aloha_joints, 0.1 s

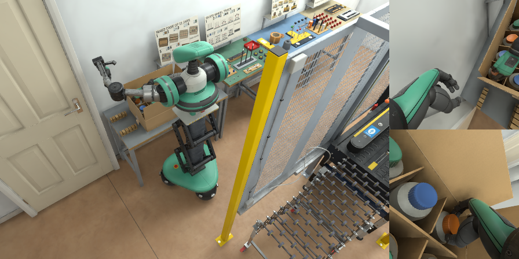R joints 56 -11 -86 41 81 -24 -57, 495 229 122, 37 12 -92, -1 99 13, 49, tips 14 13 125, 24 76 126, 6 79 125, -10 43 56, -22 42 51. L joints 88 58 -82 67 94 -74 -22, 560 391 383, -23 13 -97, -84 48 26, 17, tips 15 -31 124, 24 -62 125, 6 -63 125, -10 -40 66, -21 -39 59. Torso joints 382. Base. Camera -1116 808 1765, 51 -37 -78, -58 -81 1
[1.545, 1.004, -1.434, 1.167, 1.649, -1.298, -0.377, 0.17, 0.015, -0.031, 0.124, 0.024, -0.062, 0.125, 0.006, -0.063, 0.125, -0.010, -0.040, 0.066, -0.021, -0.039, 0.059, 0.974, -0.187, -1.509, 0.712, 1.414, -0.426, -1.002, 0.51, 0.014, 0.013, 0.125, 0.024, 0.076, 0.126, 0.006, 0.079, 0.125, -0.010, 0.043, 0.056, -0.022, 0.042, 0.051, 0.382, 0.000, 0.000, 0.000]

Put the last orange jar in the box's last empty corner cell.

[1.545, 1.003, -1.434, 1.165, 1.649, -1.298, -0.378, 0.18, 0.015, -0.031, 0.124, 0.024, -0.062, 0.125, 0.007, -0.063, 0.125, -0.010, -0.040, 0.066, -0.021, -0.040, 0.059, 0.971, -0.187, -1.508, 0.708, 1.417, -0.426, -1.008, 0.53, 0.014, 0.013, 0.124, 0.024, 0.078, 0.126, 0.006, 0.080, 0.125, -0.011, 0.043, 0.056, -0.021, 0.041, 0.051, 0.382, 0.000, 0.000, 0.000]
